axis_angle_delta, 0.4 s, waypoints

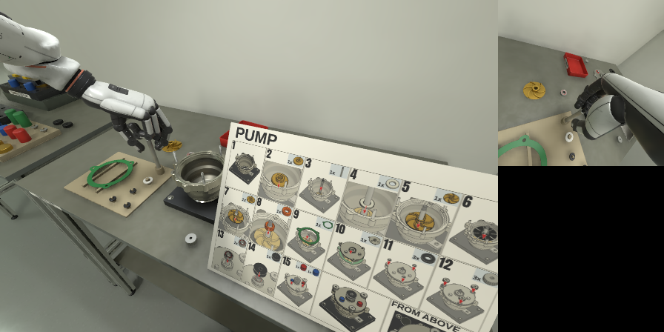R 610 178 976, 0 0 -100, 50 -87 0, 26, tips 22 44 176, 33 91 178, 9 91 177, -14 57 92, -30 56 83. Camera 136 -216 1321, 76 17 -63, 18 -98 -5

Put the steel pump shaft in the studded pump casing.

position: 0.0 0.0 -0.2; rotation: -0.92 -0.39 -0.01 0.3; gripper: 2.4; thumb: 0.0 0.2 0.0; index: 0.0 -0.5 0.0; middle: 0.0 -0.5 0.0; ring: 0.0 0.0 0.2; little: 0.0 0.0 0.2
